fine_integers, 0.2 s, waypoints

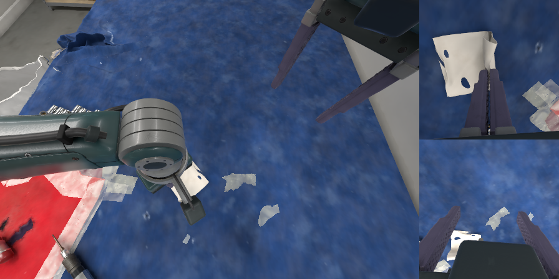R 345 53 1052, 0 0 -100, 0 -100 0, 80. L 88 123 883, -19 1 -98, -98 3 19, 2. Camera 137 42 1239, 24 27 -93, 75 -66 0
34484,5318,105176,31411,6,21,8000,8841,12258,88284,20949,-21509,-2123,177

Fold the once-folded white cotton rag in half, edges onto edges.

34474,5320,105168,31415,7,0,8000,10443,12142,88455,20364,-20928,-3023,0
